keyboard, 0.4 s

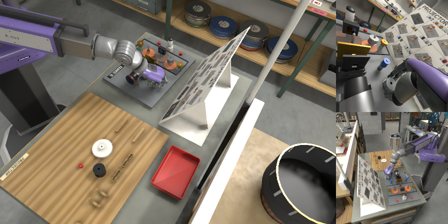R -3 802 677, 0 100 0, 99 0 11, 25, tips 15 27 122, 24 67 123, 7 68 123, -8 29 65, -17 31 56. Base. Camera 842, 5 83 56, 100 -6 0

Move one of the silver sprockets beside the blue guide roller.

> a1 f1 z3 thumb 0 -6 1 index 0 4 0 middle 0 4 1
